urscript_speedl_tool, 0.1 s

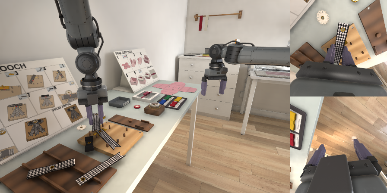R 354 270 796, 0 100 0, 98 0 17, 94. L -181 278 516, 0 100 0, 96 0 26, 26. Base. Camera 344, 0 34 94, 100 1 0

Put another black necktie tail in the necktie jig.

speedl(in_tool([0.000, 0.000, 0.000, 0.00, 0.00, 0.00]), a=5) # right
rq_move(0) # right
speedl(in_tool([-0.016, 0.049, -0.001, 0.00, 0.00, -0.67]), a=5) # left
rq_move(201) # left
set_base([0.000, 0.000, 0.00])
